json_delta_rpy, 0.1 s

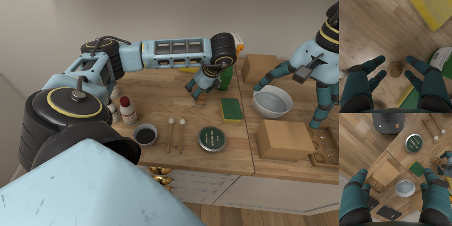R 466 93 1121, 0 0 -100, 0 100 0, 112, tips 19 -66 131, 19 66 131, -19 66 131, -19 -66 131. L 483 352 931, 9 30 -95, 99 -8 7, 41, tips 19 29 131, 19 -29 131, -19 -28 131, -19 29 131. Camera 101 60 1416, 38 46 -80, 77 -63 0

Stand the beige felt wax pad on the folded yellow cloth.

{"left": {"position": {"x": 0.1, "y": -0.1, "z": -0.8}}}
